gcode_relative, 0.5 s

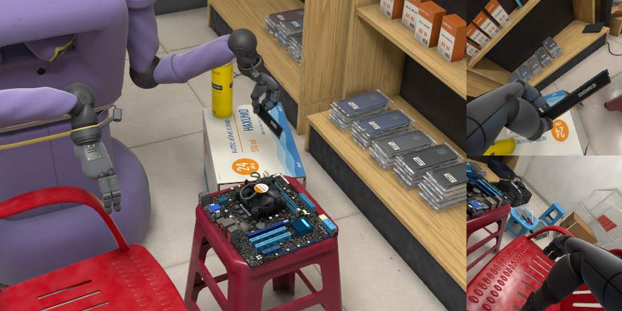R 569 54 550, 0 0 -100, 100 0 0, 83, tips 17 -11 104, 26 92 107, 7 92 107. L 328 520 496, 4 -28 -96, 15 -95 28, 0, tips 16 -31 105, 26 -45 106, 7 -45 106. Camera 1852 -184 1602, -74 31 -60, 38 92 0

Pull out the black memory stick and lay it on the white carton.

T2 G91 G1 X-88.7 Y27.0 Z-74.6 A-10.0 B-1.4 C1.0 S0.6
